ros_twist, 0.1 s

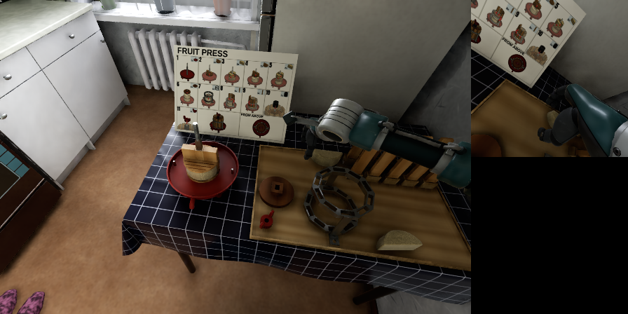R 602 -200 98, 1 3 -100, 99 -15 0, 51, tips 15 14 124, 23 80 125, 7 80 125, -10 40 66, -21 39 60. Base. Camera 131 -1 596, 65 3 -76, 4 -100 0

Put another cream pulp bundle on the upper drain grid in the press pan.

twist: {linear: {x: 0.051, y: -0.199, z: -0.053}, angular: {x: -0.10, y: 0.05, z: -0.04}}
gripper: {position: 0.051}
thumb: {thumb_x: 0.000, thumb_y: 0.000, thumb_z: 0.000}
index: {index_x: 0.000, index_y: 0.000, index_z: 0.000}
middle: {middle_x: 0.000, middle_y: 0.000, middle_z: 0.000}
ring: {ring_x: 0.000, ring_y: 0.000, ring_z: 0.000}
little: {little_x: 0.000, little_y: 0.000, little_z: 0.000}
cmd_vel: {linear: {x: 0.000, y: 0.000}, angular: {z: 0.00}}
